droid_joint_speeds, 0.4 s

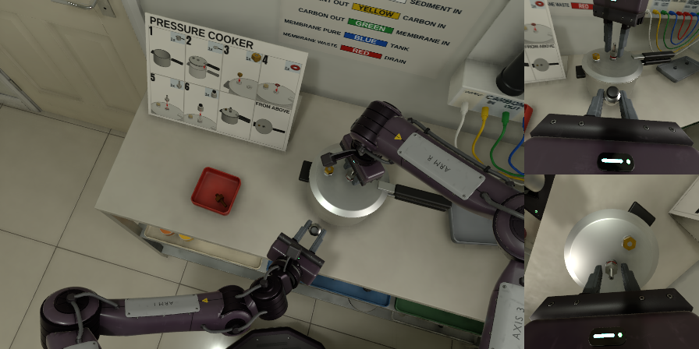R joints 103 26 -125 71 -65 20 29, 590 -214 980, 0 0 -100, 95 31 0, 34. L joints 57 30 -108 112 25 -45 -121, 459 -104 976, 70 -58 -43, -64 -77 1, 28. Torso joints 815. Camera 259 37 1912, 35 -3 -94, -8 -100 0

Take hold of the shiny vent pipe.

[0.03, 0.00, -0.04, 0.03, 0.04, 0.02, -1.99, 0.69, 0.00, 0.00, 0.00, 0.01, -0.01, -0.01, 0.00, 0.82, -0.003]
